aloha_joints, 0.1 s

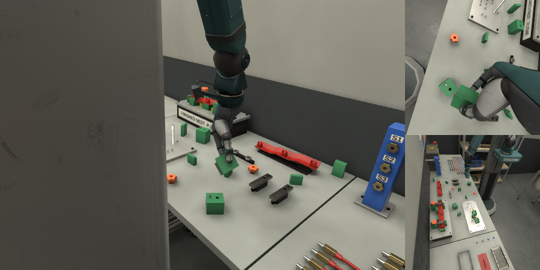R joints 76 49 104 23 -50, 154 -451 128, -53 20 -83, 73 -39 -56, 18, tips 15 24 124, 15 68 125, 7 45 63. Torso joints 855. Base. Camera -245 -57 445, 71 -56 -42, -61 -79 3
[1.330, 0.849, 1.816, 0.400, -0.880, 0.18, 0.015, 0.024, 0.124, 0.015, 0.068, 0.125, 0.007, 0.045, 0.063, 0.855, 0.000, 0.000, 0.000]

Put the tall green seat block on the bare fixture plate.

[1.309, 0.836, 1.849, 0.293, -0.718, 0.03, 0.016, 0.043, 0.119, 0.018, 0.050, 0.120, 0.007, 0.045, 0.062, 0.855, 0.000, 0.000, 0.000]
